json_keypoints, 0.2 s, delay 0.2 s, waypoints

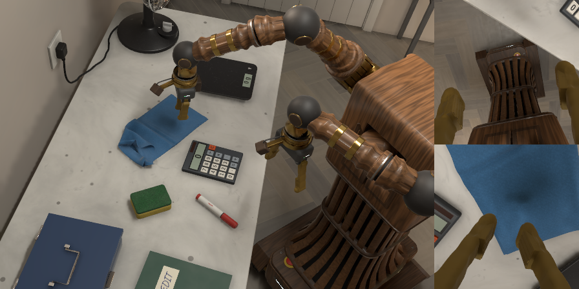R 482 -434 814, 1 -1 -100, -37 -93 1, 24. L 426 -62 920, 0 0 -100, 0 -100 0, 100. Camera 1096 444 1965, -42 -48 -77, -82 56 10
{"right": {"points": [481.3, -432.6, 934.1, 490.3, -413.1, 814.0, 473.8, -454.2, 814.2]}, "left": {"points": [425.4, -62.0, 1039.6, 425.5, -121.7, 919.5, 425.5, -1.7, 919.7]}}

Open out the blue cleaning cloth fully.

{"right": {"points": [585.5, -430.1, 928.5, 603.7, -412.2, 809.1, 588.2, -454.4, 808.9]}, "left": {"points": [425.4, -63.0, 1039.7, 425.4, -122.7, 919.5, 425.5, -2.7, 919.8]}}
